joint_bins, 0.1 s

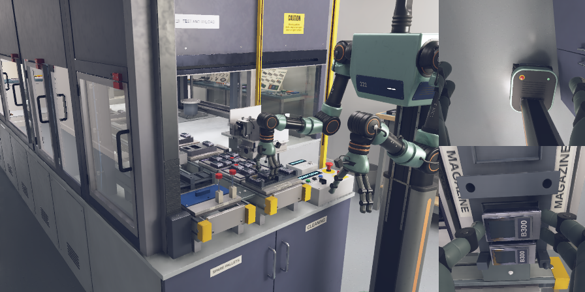R joints 1 11 101 11 -102 -103, 421 -295 207, 0 0 -100, -27 96 0, 59, tips 0 -38 145, 12 38 147, -12 38 147. L joints 2 -3 120 -3 -114 89, 428 230 309, 13 1 -99, 2 -100 0, 126, tips 0 75 145, 12 -74 147, -12 -74 147. Torso joints 931. Base. Camera 1206 1063 798, -37 -88 -29, -92 39 0

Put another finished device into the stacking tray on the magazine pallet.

128 128 126 128 130 128 89 128 128 128 128 128 128 128 128 128 128 128 128 128 128 128 255 128 128 128 128 128 128 128 128 128 128 128 128 128
